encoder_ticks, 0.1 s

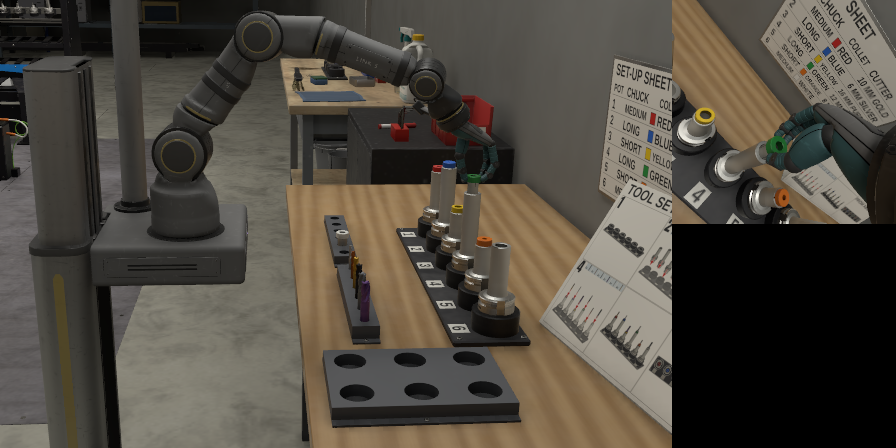R joints 4 28 -6 81 20 36 -27, 615 -44 234, 0 0 -100, 99 10 0, 21, tips 12 22 105, 20 56 106, 5 55 105. Torso joints 573. Base. Camera 211 -1543 616, 9 95 -30, 100 -9 2
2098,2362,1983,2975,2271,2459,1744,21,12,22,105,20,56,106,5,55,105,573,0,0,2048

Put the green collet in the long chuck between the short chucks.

2104,2370,1990,2994,2279,2433,1731,6,13,33,102,19,50,104,5,50,103,573,0,0,2048
